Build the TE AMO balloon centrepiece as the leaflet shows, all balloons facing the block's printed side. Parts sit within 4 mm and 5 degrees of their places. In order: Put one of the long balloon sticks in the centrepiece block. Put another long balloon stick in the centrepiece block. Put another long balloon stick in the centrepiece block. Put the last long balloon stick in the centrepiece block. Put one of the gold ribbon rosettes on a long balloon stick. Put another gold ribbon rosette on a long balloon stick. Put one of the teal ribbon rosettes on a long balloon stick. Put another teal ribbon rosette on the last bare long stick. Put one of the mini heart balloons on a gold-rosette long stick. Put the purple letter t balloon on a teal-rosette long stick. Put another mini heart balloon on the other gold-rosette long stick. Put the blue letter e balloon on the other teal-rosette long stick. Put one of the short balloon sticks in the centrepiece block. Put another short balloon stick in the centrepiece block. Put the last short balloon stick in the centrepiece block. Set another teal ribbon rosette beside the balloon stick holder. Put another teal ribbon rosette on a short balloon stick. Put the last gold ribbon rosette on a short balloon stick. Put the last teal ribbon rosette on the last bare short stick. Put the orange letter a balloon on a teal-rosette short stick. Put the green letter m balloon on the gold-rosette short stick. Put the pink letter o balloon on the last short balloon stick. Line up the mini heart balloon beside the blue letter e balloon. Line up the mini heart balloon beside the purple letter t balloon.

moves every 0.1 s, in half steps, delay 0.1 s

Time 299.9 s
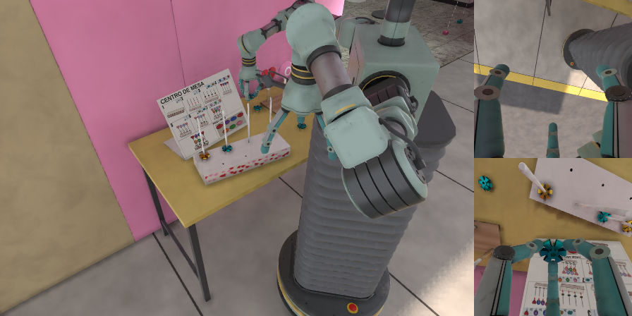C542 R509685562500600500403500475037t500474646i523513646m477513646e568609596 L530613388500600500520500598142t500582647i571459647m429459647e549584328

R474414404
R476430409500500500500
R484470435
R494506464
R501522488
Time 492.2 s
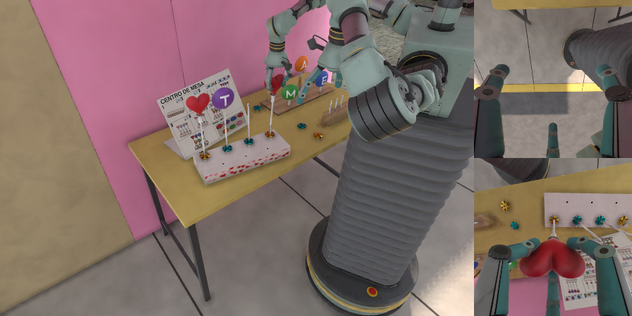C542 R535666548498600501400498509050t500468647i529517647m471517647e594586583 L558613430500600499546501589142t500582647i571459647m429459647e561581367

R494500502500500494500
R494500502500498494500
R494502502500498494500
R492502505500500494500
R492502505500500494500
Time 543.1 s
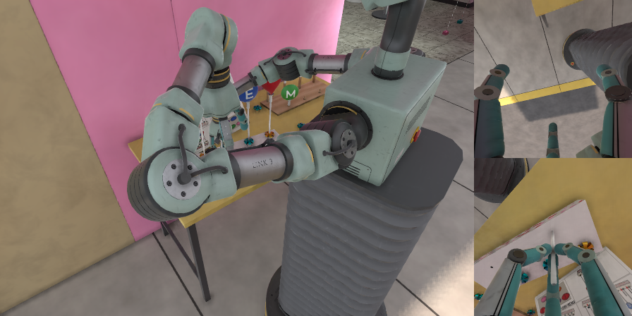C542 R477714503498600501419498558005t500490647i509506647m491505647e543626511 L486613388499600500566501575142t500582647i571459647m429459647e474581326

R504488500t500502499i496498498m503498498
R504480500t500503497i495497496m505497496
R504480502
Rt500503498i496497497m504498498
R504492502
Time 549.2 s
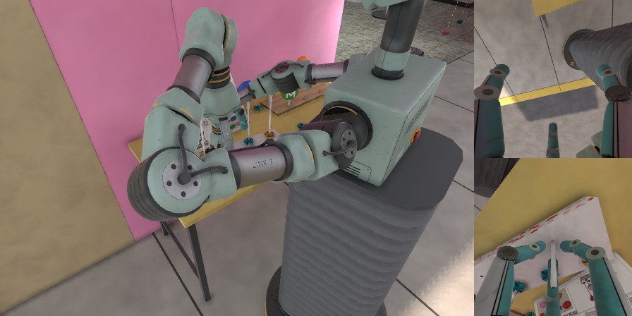C542 R477725504500600507419496558027t500478646i519511646m481511646e541635504 L487613388499600500566501575142t500582647i571459647m429459647e474581326

R508408495e502428532
R524398498
R550402505498498500500
R583422515498496500500
R610450523496494500500
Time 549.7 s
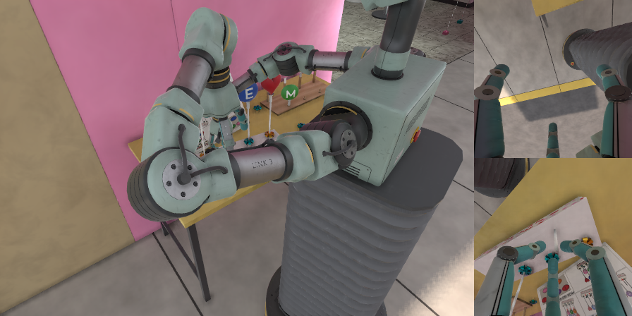C542 R480709503499600507419495558028t500478646i519511646m481511646e543620513 L486613388499600500566501575142t500582647i571459647m429459647e474581326

R626478530496494498500
R635496535496494498500
R635506541496494498500
R631510548
R628512554498496498500
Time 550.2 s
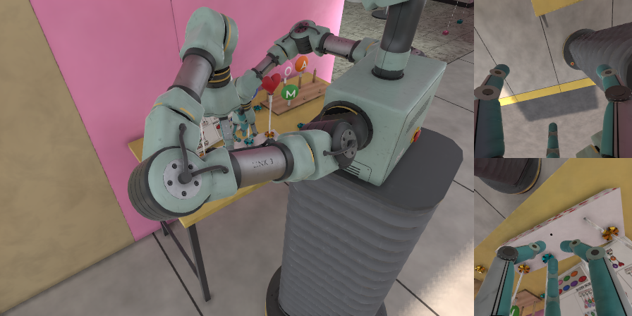C542 R504703509499600505416496555028t500478646i519511646m481511646e561611532 L487613389499600500566501575142t500582647i571459647m429459647e474581326

R626512558498496498500
R624512562498496498500
R623512566498496498500
R621510572498496500500
R619508574498496500500
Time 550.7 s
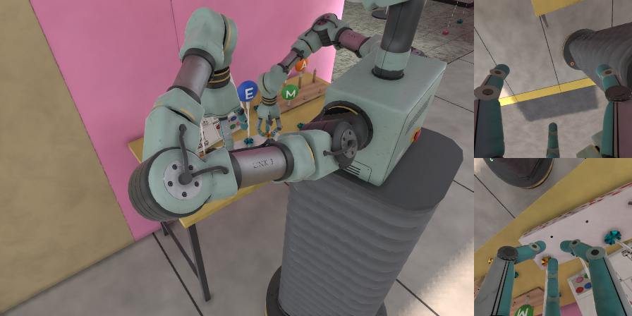C542 R529706521500600503415498552028t500478646i519511646m481511646e584611544 L487613388499600500566501575142t500582647i571459647m429459647e474581326

R619504578
R618502583498498498500
R616500585498498498500
R614498587498496500500
R612496587
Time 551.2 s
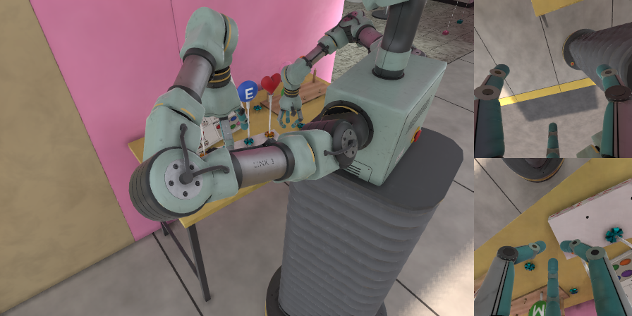C542 R553708537500600502414499550028t500478646i519511646m481511646e611611550 L487613389499600500566501575142t500582647i571459647m429459647e474581326

R612496589e618512490
R610494591500498498500
R608494593500498498500
R604490593
R602488592498498500500
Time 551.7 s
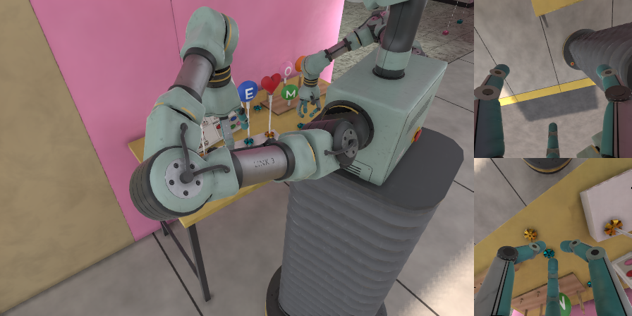C542 R575707555500600501413499549028t500478646i519511646m481511646e636612548 L487613389499600500566501575142t500582647i571459647m429459647e474581326

R602488590
R604488589500498500500
R606486589500498500500
R606486591
R604484591500498500500
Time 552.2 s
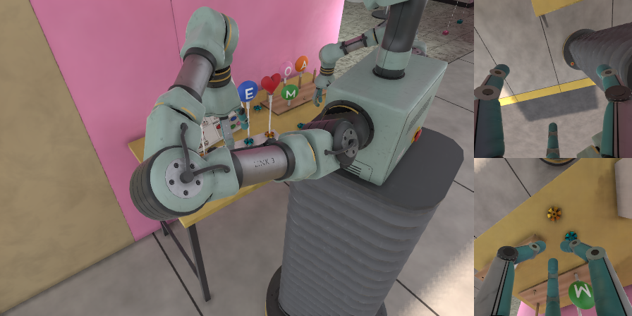C542 R596705574500600500412500547028t500478646i519511646m481511646e651612543 L487613389499600499566501575142t500582647i571459647m429459647e474581326

R602484590
R594486582500498498500
R579486569
R555488550500498500500
R532490528
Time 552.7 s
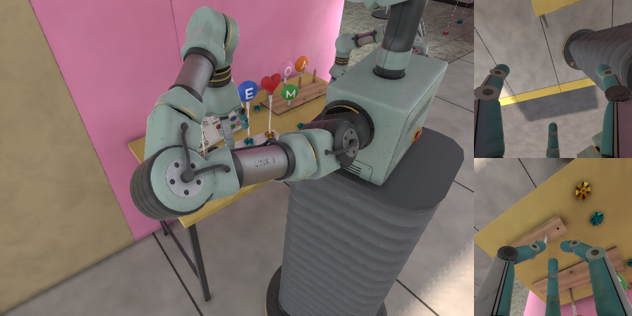C542 R616703591500600499411500546028t500478646i519511646m481511646e655613541 L487613389499600499566501575142t500582647i571459647m429459647e474581326

hold
hold
hold
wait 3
R498498496
hold
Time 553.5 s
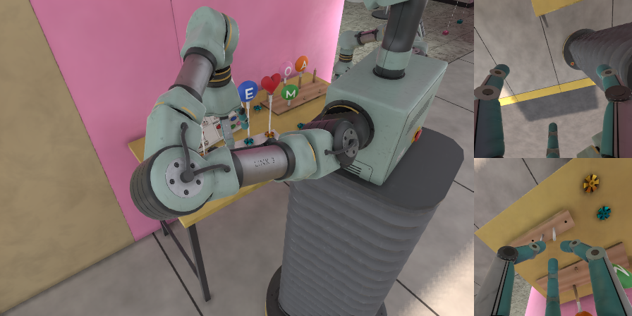C542 R620702595500600499411500546028t500478646i519511646m481511646e655614541 L487613389499600499566501575142t500582647i571459647m429459647e474581326

hold
hold
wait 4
R498516496502498500500e486498507
R496536496e477504510
R498556496502498498500e471514510
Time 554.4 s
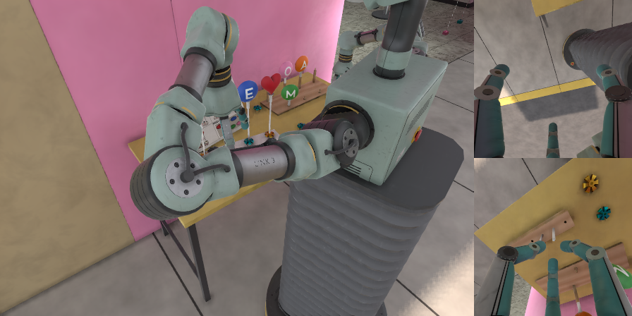C542 R620703595499600499411500546028t500478646i519511646m481511646e655614542 L487613389499600499566501575142t500582647i571459647m429459647e474581326

R500566496
R502574494
R502574494
R502568494
R502558496
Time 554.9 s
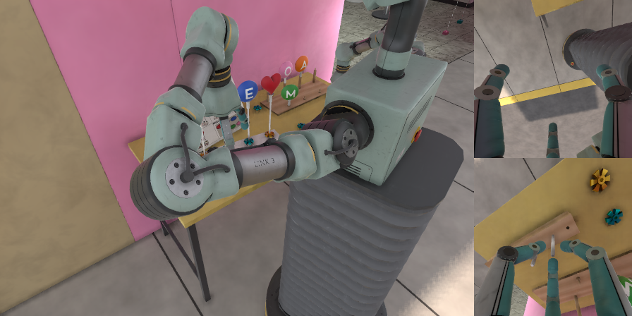C542 R619717594501600500411501545028t500478646i519511646m481511646e648618544 L487613389499600499566501575142t500582647i571459647m429459647e474581326

R500538496
hold
hold
Rt500503500i497498500m503498500
Rt500504500i496498500m504498500
